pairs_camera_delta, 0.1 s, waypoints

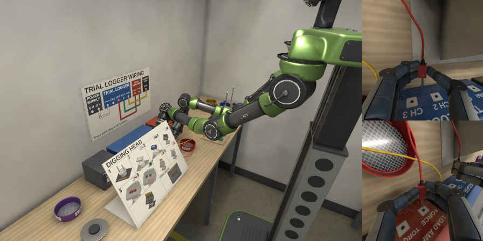R -41 98 1297, -42 91 -6, -45 -26 -86, 9, tips 0 -15 144, 12 12 146, -12 12 146. L -125 173 1168, -2 98 20, -57 15 -81, 9, tips 0 14 145, 12 -13 145, -12 -12 146. Base. Camera 766, 4 -88 -47

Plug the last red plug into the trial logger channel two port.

R: position x=-2 y=+7 z=+4 rotation rx=+8.9 ry=-5.1 rz=-5.8 grip=-9 thumb thumb_x=+0 thumb_y=+26 thumb_z=-14 index index_x=+0 index_y=-23 index_z=-11 middle middle_x=+0 middle_y=-21 middle_z=-10 | L: position x=-23 y=+8 z=-21 rotation rx=+4.7 ry=-0.9 rz=+3.1 grip=-9 thumb thumb_x=+0 thumb_y=-21 thumb_z=-10 index index_x=+0 index_y=+19 index_z=-9 middle middle_x=+0 middle_y=+19 middle_z=-9 | base forward=+0 left=+0 turn_left=+0.0
